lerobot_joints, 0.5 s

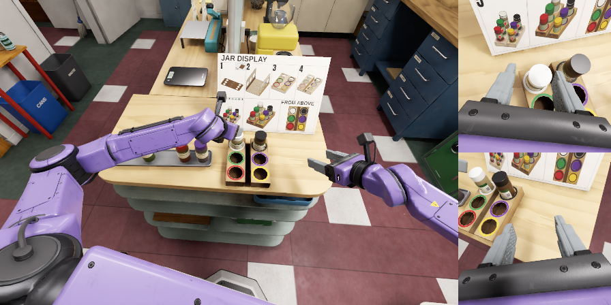R joints 65 72 100 124 48 36 14, 531 -157 153, 61 53 -59, 65 -76 0, 60. L joints 58 49 112 114 14 77 31, 591 141 140, 69 -16 -71, -22 -98 0, 57. Torso joints 835. Base. Camera 121 19 661, 57 16 -81, 27 -96 0
{"right_j1.pos": 64.8, "right_j2.pos": 71.7, "right_j3.pos": 100.1, "right_j4.pos": 124.1, "right_j5.pos": 48.2, "right_j6.pos": 35.7, "right_j7.pos": 13.8, "right_grip.pos": 64, "left_j1.pos": 58.0, "left_j2.pos": 49.2, "left_j3.pos": 112.0, "left_j4.pos": 113.6, "left_j5.pos": 14.0, "left_j6.pos": 76.9, "left_j7.pos": 31.3, "left_grip.pos": 60, "t1.pos": 834.5, "forward.pos": 0.0, "left.pos": 0.0, "turn_left.pos": 0.0}

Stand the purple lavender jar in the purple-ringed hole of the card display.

{"right_j1.pos": 64.9, "right_j2.pos": 71.7, "right_j3.pos": 100.1, "right_j4.pos": 124.1, "right_j5.pos": 48.1, "right_j6.pos": 35.8, "right_j7.pos": 13.8, "right_grip.pos": 64, "left_j1.pos": 56.8, "left_j2.pos": 59.4, "left_j3.pos": 110.9, "left_j4.pos": 126.3, "left_j5.pos": 3.4, "left_j6.pos": 90.1, "left_j7.pos": 44.3, "left_grip.pos": 60, "t1.pos": 834.5, "forward.pos": 0.1, "left.pos": 0.0, "turn_left.pos": 0.0}
